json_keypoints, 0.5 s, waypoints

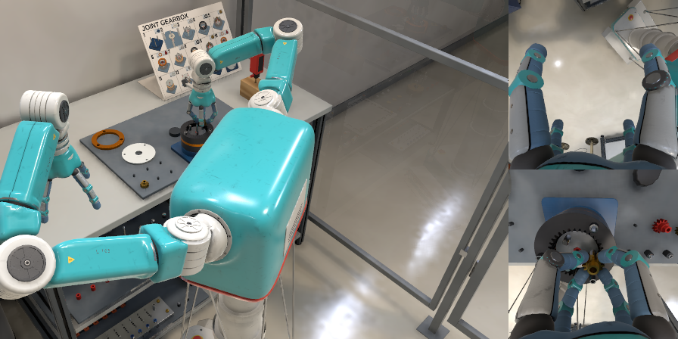R 304 -401 981, 0 -1 -100, -95 -32 1, 20, tips 0 -17 123, 17 0 123, 0 17 122, -17 0 122. L 321 270 1205, 0 0 -100, 0 -100 0, 126, tips 0 73 123, 73 0 123, 0 -73 123, -73 0 123. Base. Camera -266 888 1947, 21 -74 -64, -94 -33 6
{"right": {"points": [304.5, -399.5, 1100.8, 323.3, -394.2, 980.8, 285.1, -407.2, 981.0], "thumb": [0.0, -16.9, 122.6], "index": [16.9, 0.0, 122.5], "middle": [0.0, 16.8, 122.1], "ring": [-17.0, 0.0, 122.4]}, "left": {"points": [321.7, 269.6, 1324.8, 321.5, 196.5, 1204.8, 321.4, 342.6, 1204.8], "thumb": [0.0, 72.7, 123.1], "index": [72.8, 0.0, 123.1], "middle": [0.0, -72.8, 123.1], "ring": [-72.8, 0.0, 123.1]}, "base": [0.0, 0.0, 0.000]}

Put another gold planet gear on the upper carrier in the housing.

{"right": {"points": [302.9, -401.1, 1094.0, 316.7, -396.2, 974.2, 292.4, -404.5, 973.8], "thumb": [0.0, -9.1, 119.2], "index": [5.8, 0.0, 117.5], "middle": [0.0, 5.5, 116.4], "ring": [-5.9, 0.0, 117.4]}, "left": {"points": [321.6, 269.6, 1324.8, 321.6, 196.5, 1204.8, 321.5, 342.6, 1204.7]}}
